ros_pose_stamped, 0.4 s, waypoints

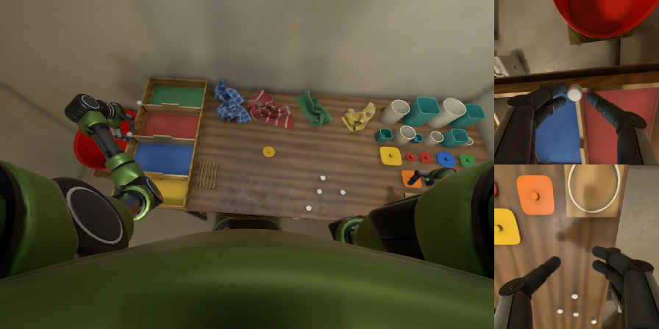R 259 -610 127, 0 0 -100, -100 -2 0, 45, tips 0 -32 146, 12 30 147, -12 30 147. L 529 513 80, -8 6 -99, 96 -27 -10, 28, tips 0 23 146, 12 -22 147, -12 -22 147. Base. Head 0 69. Camera 89 0 836, 36 0 -93, 0 -100 0
right_pose: {position: {x: 0.2589, y: -0.6095, z: 0.1269}, orientation: {x: -0.713, y: 0.701, z: 0.000, w: 0.001}}
right_gripper: {position: 0.0448}
right_thumb: {thumb_x: 0.0000, thumb_y: -0.0316, thumb_z: 0.1456}
right_index: {index_x: 0.0115, index_y: 0.0302, index_z: 0.1468}
right_middle: {middle_x: -0.0115, middle_y: 0.0302, middle_z: 0.1468}
left_pose: {position: {x: 0.5291, y: 0.5134, z: 0.0802}, orientation: {x: -0.798, y: -0.601, z: 0.017, w: 0.047}}
left_gripper: {position: 0.0275}
left_thumb: {thumb_x: 0.0000, thumb_y: 0.0227, thumb_z: 0.1456}
left_index: {index_x: 0.0115, index_y: -0.0220, index_z: 0.1466}
left_middle: {middle_x: -0.0115, middle_y: -0.0219, middle_z: 0.1465}
base: {forward: 0.0000, left: 0.0000, turn_left: 0.000}
head: {pan: 0.000, tilt: 1.200}

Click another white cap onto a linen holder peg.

right_gripper: {position: 0.0451}
right_thumb: {thumb_x: 0.0000, thumb_y: -0.0319, thumb_z: 0.1456}
right_index: {index_x: 0.0115, index_y: 0.0300, index_z: 0.1467}
right_middle: {middle_x: -0.0115, middle_y: 0.0300, middle_z: 0.1467}
left_pose: {position: {x: 0.5289, y: 0.5133, z: 0.0786}, orientation: {x: -0.798, y: -0.601, z: 0.016, w: 0.047}}
left_gripper: {position: 0.0178}
left_thumb: {thumb_x: 0.0000, thumb_y: 0.0176, thumb_z: 0.1455}
left_index: {index_x: 0.0115, index_y: -0.0170, index_z: 0.1465}
left_middle: {middle_x: -0.0115, middle_y: -0.0169, middle_z: 0.1465}
head: {pan: 0.000, tilt: 1.199}
